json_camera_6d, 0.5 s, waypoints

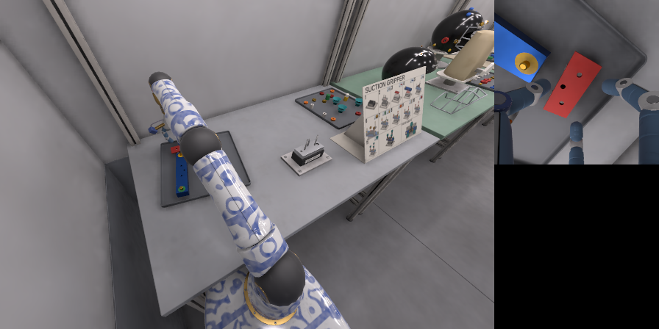R -287 -100 793, -2 65 76, -38 -71 60, 70, tips 0 -43 147, 37 21 146, -37 21 147. Base. Head -30 47. Camera 556, 0 -68 -73
{"arm": {"position": [-0.287, -0.100, 0.793], "rotation": [-0.926, 0.273, -0.261, -0.377, -0.709, 0.597], "gripper": 0.070, "thumb": [0.000, -0.043, 0.147], "index": [0.037, 0.021, 0.146], "middle": [-0.037, 0.021, 0.147]}, "base": [0.000, 0.000, 0.000], "head": [-0.524, 0.819]}

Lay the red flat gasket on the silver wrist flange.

{"arm": {"position": [-0.286, -0.086, 0.810], "rotation": [-0.926, 0.276, -0.259, -0.378, -0.683, 0.625], "gripper": 0.069, "thumb": [0.000, -0.042, 0.146], "index": [0.037, 0.022, 0.147], "middle": [-0.037, 0.022, 0.147]}, "base": [0.000, 0.000, 0.000], "head": [-0.524, 0.819]}
